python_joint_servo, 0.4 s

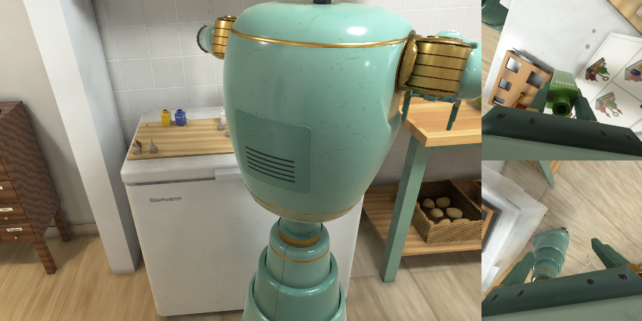R joints 77 54 -79 128 119 -115 112, 354 -210 200, 0 0 -100, 0 -100 0, 110. L joints 74 55 -81 107 110 -105 -126, 437 278 150, 0 1 -100, 51 86 1, 44. Torso joints 417. Base. Camera -722 -341 673, 68 51 -52, 58 -81 -4
right.servo_j([1.340, 0.941, -1.376, 2.242, 2.075, -2.015, 1.948])
right.gripper.move(0.110)
left.servo_j([1.290, 0.965, -1.410, 1.865, 1.921, -1.831, -2.207])
left.gripper.move(0.044)
torso.move(0.417)
base.move(0.000, 0.000, 0.000)

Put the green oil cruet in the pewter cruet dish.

right.servo_j([1.340, 0.941, -1.375, 2.243, 2.075, -2.014, 1.948])
left.servo_j([1.238, 0.764, -1.431, 1.836, 1.835, -1.834, -2.348])
left.gripper.move(0.034)
